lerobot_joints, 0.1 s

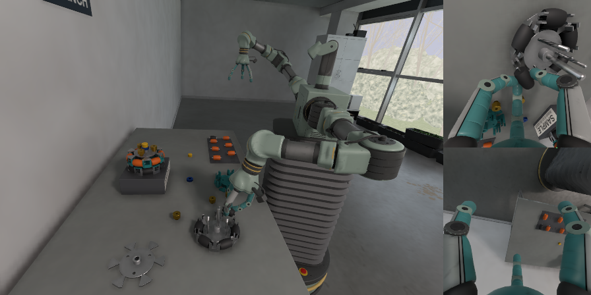R joints 139 51 -113 84 -118 142 66, 450 -370 365, 0 0 -100, 0 100 0, 142, tips 0 -82 147, 71 41 147, -71 41 147. L joints 90 102 -96 118 -127 84 62, 334 555 52, 27 9 -96, 35 92 19, 16, tips 0 33 146, 5 -4 143, -7 -4 146. Torso joints 337. Base. Camera 286 1110 513, 16 -90 -41, -98 -20 7
{"right_j1.pos": 139.3, "right_j2.pos": 50.8, "right_j3.pos": -112.6, "right_j4.pos": 83.6, "right_j5.pos": -117.6, "right_j6.pos": 142.0, "right_j7.pos": 66.1, "right_grip.pos": 100, "right_thumb_x.pos": 0.0, "right_thumb_y.pos": -81.8, "right_thumb_z.pos": 146.7, "right_index_x.pos": 70.7, "right_index_y.pos": 40.8, "right_index_z.pos": 146.7, "right_middle_x.pos": -70.7, "right_middle_y.pos": 40.8, "right_middle_z.pos": 146.7, "left_j1.pos": 90.0, "left_j2.pos": 102.1, "left_j3.pos": -96.2, "left_j4.pos": 117.9, "left_j5.pos": -127.0, "left_j6.pos": 83.9, "left_j7.pos": 61.5, "left_grip.pos": 11, "left_thumb_x.pos": 0.0, "left_thumb_y.pos": 33.2, "left_thumb_z.pos": 146.4, "left_index_x.pos": 4.8, "left_index_y.pos": -3.6, "left_index_z.pos": 143.2, "left_middle_x.pos": -7.3, "left_middle_y.pos": -3.6, "left_middle_z.pos": 145.8, "t1.pos": 336.6, "forward.pos": 0.0, "left.pos": 0.0, "turn_left.pos": 0.0}

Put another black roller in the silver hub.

{"right_j1.pos": 139.3, "right_j2.pos": 50.8, "right_j3.pos": -112.6, "right_j4.pos": 83.6, "right_j5.pos": -117.6, "right_j6.pos": 142.0, "right_j7.pos": 66.1, "right_grip.pos": 100, "right_thumb_x.pos": 0.0, "right_thumb_y.pos": -81.8, "right_thumb_z.pos": 146.7, "right_index_x.pos": 70.7, "right_index_y.pos": 40.8, "right_index_z.pos": 146.8, "right_middle_x.pos": -70.7, "right_middle_y.pos": 40.8, "right_middle_z.pos": 146.8, "left_j1.pos": 90.4, "left_j2.pos": 103.6, "left_j3.pos": -97.7, "left_j4.pos": 118.0, "left_j5.pos": -125.5, "left_j6.pos": 79.3, "left_j7.pos": 61.1, "left_grip.pos": 0, "left_thumb_x.pos": 0.0, "left_thumb_y.pos": 21.5, "left_thumb_z.pos": 142.7, "left_index_x.pos": -2.2, "left_index_y.pos": 4.4, "left_index_z.pos": 136.2, "left_middle_x.pos": -0.8, "left_middle_y.pos": 4.2, "left_middle_z.pos": 141.3, "t1.pos": 336.6, "forward.pos": 0.1, "left.pos": -0.2, "turn_left.pos": 0.0}
